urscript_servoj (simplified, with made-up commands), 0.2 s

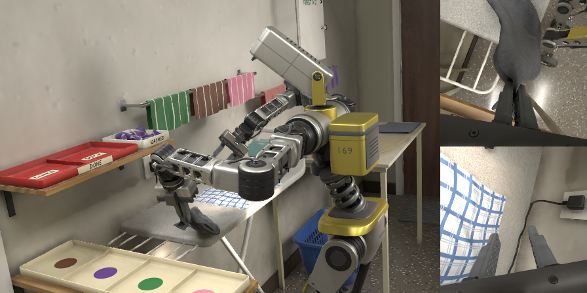R joints 101 39 -105 121 -129 47 -29, 473 -18 1008, 57 48 -67, 51 43 74, 40. L joints 102 104 -96 112 108 -91 -70, 295 429 986, 5 -32 -95, -98 -18 1, 5. Torso joints 410. Base. Camera -568 1483 1513, 55 -80 -24, -84 -54 -10
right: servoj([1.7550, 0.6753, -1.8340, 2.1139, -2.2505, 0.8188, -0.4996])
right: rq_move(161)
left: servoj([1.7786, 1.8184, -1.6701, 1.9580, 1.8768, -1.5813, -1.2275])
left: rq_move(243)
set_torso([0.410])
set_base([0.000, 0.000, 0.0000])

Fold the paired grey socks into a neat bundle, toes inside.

left: servoj([1.7878, 1.8055, -1.6202, 2.0181, 1.8636, -1.6098, -1.0743])
left: rq_move(255)
set_base([0.000, 0.000, -0.0005])
